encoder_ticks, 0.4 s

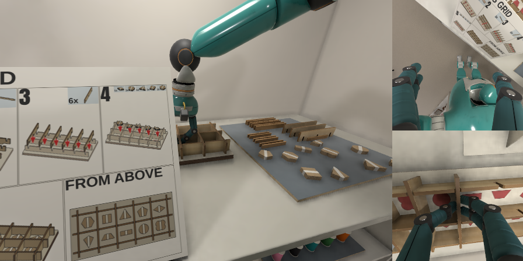R joints 87 76 -93 105 85 -58 -6, 473 -304 53, 12 3 -99, 55 83 9, 0, tips 0 -8 145, 12 9 146, -12 9 146. L joints 119 65 -52 107 -54 115 -8, 338 154 454, 0 0 -100, 0 -100 0, 126, tips 0 75 145, 12 -74 147, -12 -74 147. Torso joints 465. Base. Head -46 25. Camera 171 -66 266, 63 -65 -42, -72 -70 0
3041,2914,987,3248,3014,1387,1982,0,0,-8,145,12,9,146,-12,9,146,3398,2788,1457,3268,1435,3360,1954,126,0,75,145,12,-74,147,-12,-74,147,465,0,0,2048,1527,2333

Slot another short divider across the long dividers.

3039,2913,986,3249,3012,1389,1983,9,0,-13,145,12,14,147,-12,14,146,3399,2788,1458,3268,1436,3360,1955,126,0,75,145,12,-74,147,-12,-74,147,465,0,0,2048,1528,2333
